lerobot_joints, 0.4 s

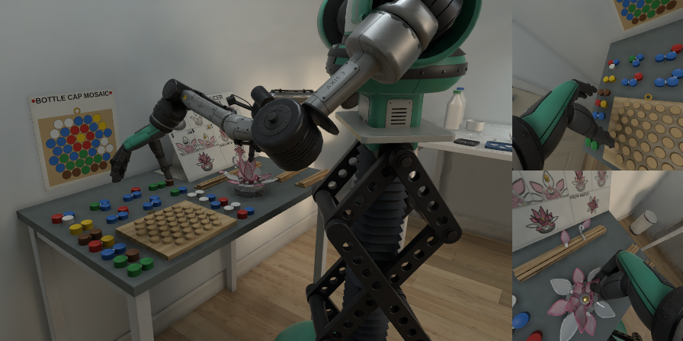R joints -19 43 -10 128 11 -105 135, 292 -329 106, 21 17 -96, -22 -95 -22, 0, tips 15 37 125, 17 49 125, 6 45 62, -10 43 56, -22 42 51. L joints 45 15 -56 85 14 -76 53, 549 14 166, 0 0 -100, -100 0 0, 96, tips 15 12 123, 21 -106 124, 4 -106 125, -13 -107 122, -28 -104 102. Torso joints 356. Base. Camera 279 882 476, 0 -95 -32, -100 0 1
{"right_j1.pos": -18.8, "right_j2.pos": 43.4, "right_j3.pos": -10.1, "right_j4.pos": 128.4, "right_j5.pos": 11.3, "right_j6.pos": -104.8, "right_j7.pos": 134.8, "right_grip.pos": 0, "right_thumb_x.pos": 15.3, "right_thumb_y.pos": 37.3, "right_thumb_z.pos": 124.7, "right_index_x.pos": 16.9, "right_index_y.pos": 49.2, "right_index_z.pos": 124.8, "right_middle_x.pos": 6.3, "right_middle_y.pos": 45.4, "right_middle_z.pos": 62.4, "right_ring_x.pos": -10.5, "right_ring_y.pos": 42.5, "right_ring_z.pos": 55.8, "right_little_x.pos": -22.0, "right_little_y.pos": 41.9, "right_little_z.pos": 51.2, "left_j1.pos": 44.6, "left_j2.pos": 15.2, "left_j3.pos": -56.0, "left_j4.pos": 85.1, "left_j5.pos": 13.9, "left_j6.pos": -76.3, "left_j7.pos": 52.9, "left_grip.pos": 100, "left_thumb_x.pos": 15.1, "left_thumb_y.pos": 12.0, "left_thumb_z.pos": 123.1, "left_index_x.pos": 21.1, "left_index_y.pos": -105.7, "left_index_z.pos": 124.2, "left_middle_x.pos": 4.0, "left_middle_y.pos": -106.2, "left_middle_z.pos": 125.3, "left_ring_x.pos": -12.5, "left_ring_y.pos": -106.9, "left_ring_z.pos": 121.6, "left_little_x.pos": -28.1, "left_little_y.pos": -104.4, "left_little_z.pos": 102.2, "t1.pos": 356.4, "forward.pos": 0.0, "left.pos": 0.0, "turn_left.pos": 0.0}

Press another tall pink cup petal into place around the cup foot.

{"right_j1.pos": -18.8, "right_j2.pos": 42.9, "right_j3.pos": -10.9, "right_j4.pos": 126.9, "right_j5.pos": 10.3, "right_j6.pos": -103.3, "right_j7.pos": 135.0, "right_grip.pos": 0, "right_thumb_x.pos": 17.5, "right_thumb_y.pos": 50.1, "right_thumb_z.pos": 120.2, "right_index_x.pos": 17.9, "right_index_y.pos": 42.2, "right_index_z.pos": 122.8, "right_middle_x.pos": 6.3, "right_middle_y.pos": 45.4, "right_middle_z.pos": 62.3, "right_ring_x.pos": -10.7, "right_ring_y.pos": 42.8, "right_ring_z.pos": 55.4, "right_little_x.pos": -21.5, "right_little_y.pos": 41.9, "right_little_z.pos": 51.2, "left_j1.pos": 44.6, "left_j2.pos": 15.2, "left_j3.pos": -56.0, "left_j4.pos": 85.1, "left_j5.pos": 13.9, "left_j6.pos": -76.3, "left_j7.pos": 52.9, "left_grip.pos": 100, "left_thumb_x.pos": 15.1, "left_thumb_y.pos": 12.0, "left_thumb_z.pos": 123.1, "left_index_x.pos": 21.1, "left_index_y.pos": -105.7, "left_index_z.pos": 124.2, "left_middle_x.pos": 4.0, "left_middle_y.pos": -106.2, "left_middle_z.pos": 125.3, "left_ring_x.pos": -12.5, "left_ring_y.pos": -106.9, "left_ring_z.pos": 121.6, "left_little_x.pos": -28.1, "left_little_y.pos": -104.4, "left_little_z.pos": 102.2, "t1.pos": 356.4, "forward.pos": 0.1, "left.pos": 0.1, "turn_left.pos": 0.0}
